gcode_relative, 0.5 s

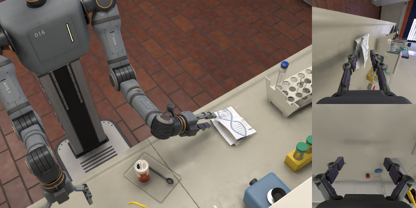R 642 -218 1016, 27 0 -96, 0 100 0, 106. L 575 343 960, -1 85 -53, 0 53 85, 36. Camera 1173 -160 2029, -56 28 -78, 53 84 -8

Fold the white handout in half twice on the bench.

T2 G91 G1 X-6.8 Y11.2 Z-0.1 A-13.4 B-3.2 C-1.2 S12.7
